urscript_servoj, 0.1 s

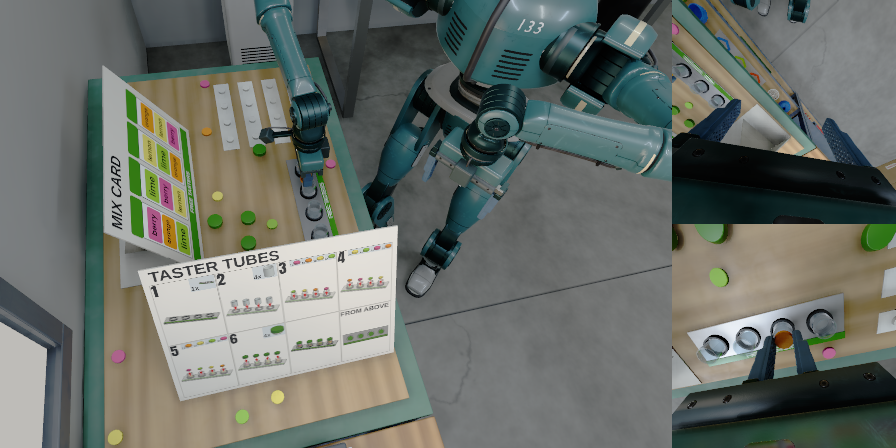R joints 93 41 -112 103 -92 70 100, 446 -177 79, 0 0 -100, -62 -78 0, 24. L joints 115 39 -103 113 -71 86 -109, 396 129 265, 0 0 -100, 0 100 0, 110. Torso joints 429. Base. Camera 936 207 945, -44 -25 -86, -63 78 9
servoj([1.6224, 0.7125, -1.9483, 1.7964, -1.6099, 1.2280, 1.7530]) # right
rq_move(200) # right
servoj([2.0123, 0.6728, -1.7912, 1.9672, -1.2321, 1.4985, -1.8960]) # left
rq_move(0) # left
set_torso([0.429])
set_base([0.000, 0.000, 0.0000])

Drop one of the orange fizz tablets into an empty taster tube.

servoj([1.6077, 0.6987, -1.9511, 1.7998, -1.6227, 1.2152, 1.7743]) # right
rq_move(214) # right
